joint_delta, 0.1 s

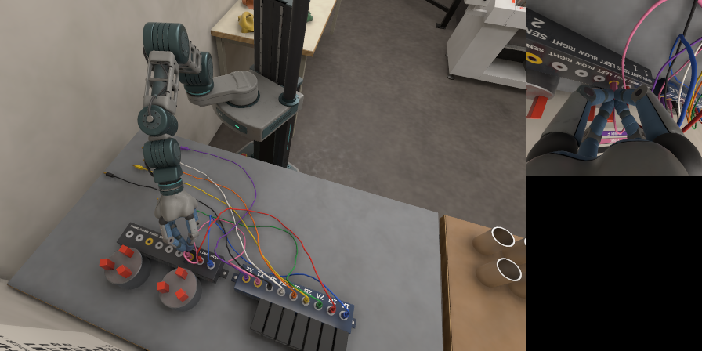R joints 27 -67 36 89 -10 18 -54, 627 346 99, 35 50 -79, -26 86 44, 5, tips 0 -12 158, 12 0 159, 0 11 159, -11 0 159. Torso joints 587. Base. Camera 672 662 806, -42 -36 -83, -67 74 2

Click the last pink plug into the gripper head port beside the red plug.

R491509508488500505501495t500505500i495500499m500494499r505500499 B500500500
